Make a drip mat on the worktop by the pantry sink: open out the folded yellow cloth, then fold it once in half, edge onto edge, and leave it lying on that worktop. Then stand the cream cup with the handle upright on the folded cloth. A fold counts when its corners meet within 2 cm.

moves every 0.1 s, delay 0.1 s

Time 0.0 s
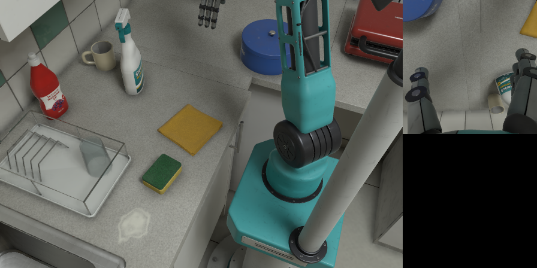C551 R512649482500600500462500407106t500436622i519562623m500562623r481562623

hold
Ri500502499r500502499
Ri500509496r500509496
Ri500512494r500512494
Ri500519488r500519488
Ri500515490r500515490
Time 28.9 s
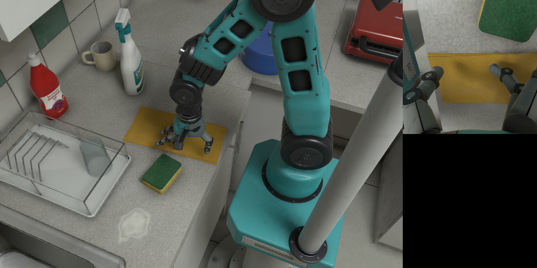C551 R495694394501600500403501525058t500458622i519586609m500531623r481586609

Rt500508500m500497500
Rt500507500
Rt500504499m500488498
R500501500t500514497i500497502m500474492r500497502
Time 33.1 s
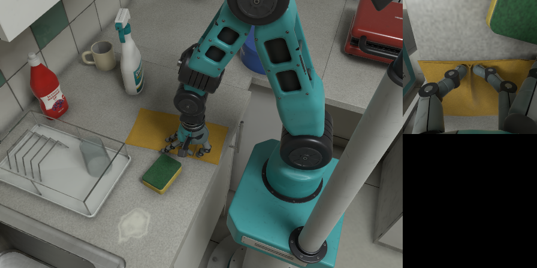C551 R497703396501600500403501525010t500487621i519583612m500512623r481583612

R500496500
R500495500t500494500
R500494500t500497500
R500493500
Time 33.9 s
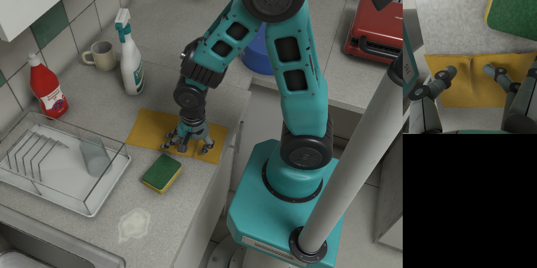C551 R497698396501600500403501525033t500475622i519582612m500523623r481582612

R500499500
hold
hold
R500500501502522501500
R501501501503544502500
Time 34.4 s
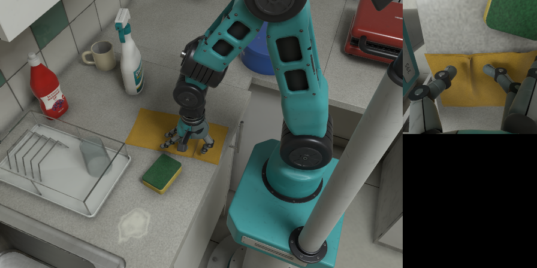C551 R497697396501600500403501525033t500475622i519582612m500523623r481582612

R501501501503551502500
R500501501504552502500
R500501501504553502500
R501501501504553503500
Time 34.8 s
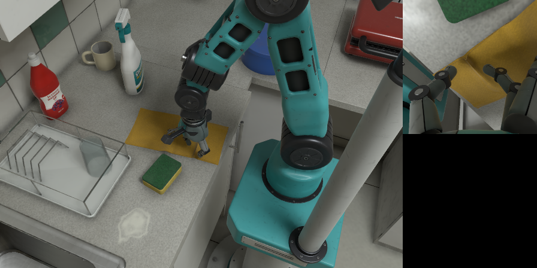C551 R497698396500600505443496582033t500475622i519582612m500523623r481582612

R501501502504552502500
R500501501504548502500
R500500500503531501500
R500500500501512501500
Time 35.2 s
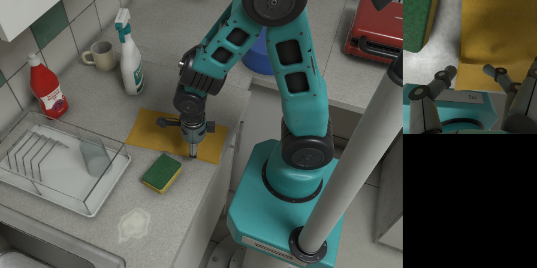C551 R498698397502600510515490598033t500475622i519582612m500523623r481582612

hold
hold
hold
R500505500499500500500
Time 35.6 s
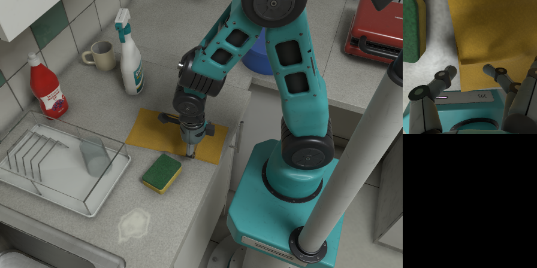C551 R498698397502599510525489596033t500475622i519582612m500523623r481582612

R500510500
R500510500499500500500
R500508499
R500504500499500500500
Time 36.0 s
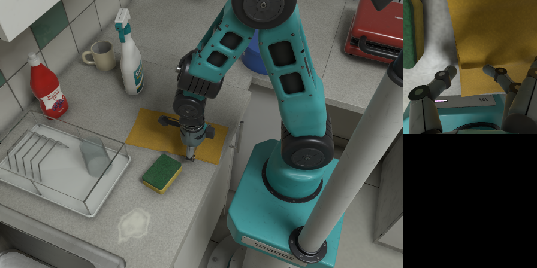C551 R498702397502600509525491596033t500475622i519582612m500523623r481582612

R500502500
R500500500
hold
hold
Rt500503500m500497500
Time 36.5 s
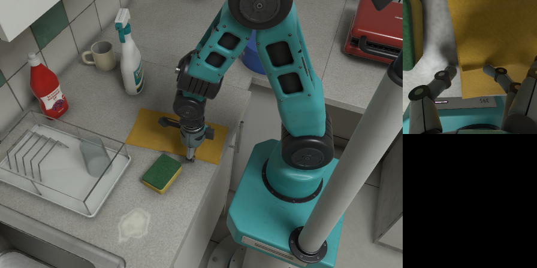C551 R498703397502600508525491596033t500475622i519582612m500523623r481582612

Rt500505500m500496500
Rm500496500
Rt500505500m500496500
Rt500505500m500496500
Rt500505500m500496500
